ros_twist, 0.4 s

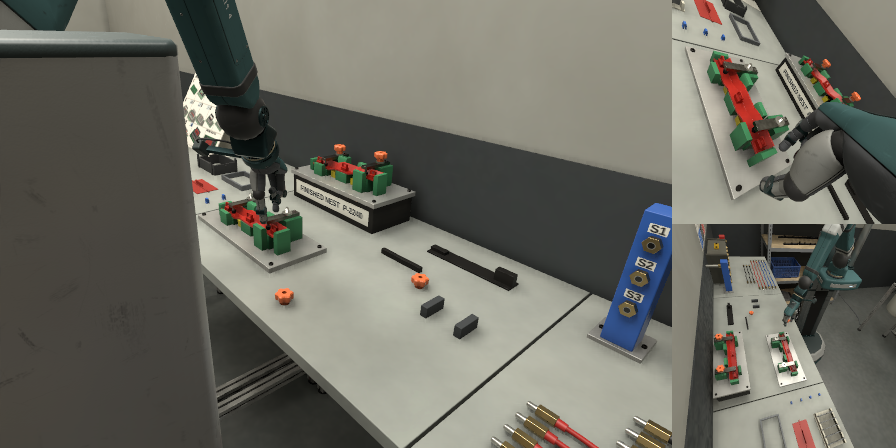R 412 -403 114, 0 0 -100, 63 -77 0, 25, tips 15 19 125, 16 75 126, 6 43 74. Base. Camera -302 -76 445, 75 -51 -42, -55 -83 3

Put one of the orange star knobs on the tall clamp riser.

twist: {linear: {x: -0.205, y: 0.057, z: -0.057}, angular: {x: -0.01, y: 0.01, z: -0.27}}
gripper: {position: 0.028}
thumb: {thumb_x: 0.000, thumb_y: -0.005, thumb_z: 0.000}
index: {index_x: 0.000, index_y: 0.002, index_z: 0.000}
middle: {middle_x: 0.000, middle_y: 0.000, middle_z: 0.000}
cmd_vel: {linear: {x: 0.000, y: 0.000}, angular: {z: 0.000}}
